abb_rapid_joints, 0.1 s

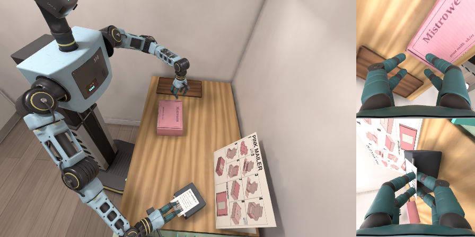R joints 37 28 -15 18 -60 67 -117, 600 -331 76, 65 69 -31, -21 -22 -95, 0, tips 18 -7 131, 19 5 131, -19 6 130, -19 -7 131. L joints 27 58 -35 107 62 -94 83, 433 317 156, 0 0 -100, -64 -77 0, 38, tips 19 27 131, 19 -27 131, -19 -27 131, -19 27 131. Torso joints 811. Base. Camera 600 -487 950, -12 60 -79, 96 27 6
T_ROB_R: MoveAbsJ [37.1,28.2,-15.2,18.2,-59.9,66.6,-116.9], vmax, fine, tool0;
T_ROB_R: g_MoveTo 0.0;
T_ROB_R: Set_thumb [18.5,-7.2,130.7];
T_ROB_R: Set_index [18.6,5.1,131.1];
T_ROB_R: Set_middle [-18.6,5.6,130.2];
T_ROB_R: Set_ring [-18.6,-7.2,130.5];
T_ROB_L: MoveAbsJ [26.5,58.2,-35.0,107.3,61.8,-94.2,83.0], vmax, fine, tool0;
T_ROB_L: g_MoveTo 37.8;
T_ROB_L: Set_thumb [18.8,26.9,131.4];
T_ROB_L: Set_index [18.6,-27.1,131.1];
T_ROB_L: Set_middle [-18.6,-26.9,131.2];
T_ROB_L: Set_ring [-18.6,26.7,131.4];
Set_torso [811.3];
Set_base [0.0,0.0,0.0];

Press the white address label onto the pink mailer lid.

T_ROB_R: MoveAbsJ [32.2,30.5,-14.7,27.2,-59.5,64.8,-112.8], vmax, fine, tool0;
T_ROB_R: Set_thumb [18.5,0.8,127.2];
T_ROB_R: Set_index [18.6,-8.0,124.6];
T_ROB_R: Set_middle [-18.6,-4.3,125.8];
T_ROB_R: Set_ring [-18.6,4.7,125.3];
T_ROB_L: MoveAbsJ [26.5,58.3,-34.9,107.4,61.8,-94.3,83.1], vmax, fine, tool0;
T_ROB_L: g_MoveTo 38.5;
T_ROB_L: Set_thumb [18.8,27.2,131.6];
T_ROB_L: Set_index [18.6,-27.5,131.5];
T_ROB_L: Set_middle [-18.6,-27.3,131.2];
T_ROB_L: Set_ring [-18.6,26.8,131.6];
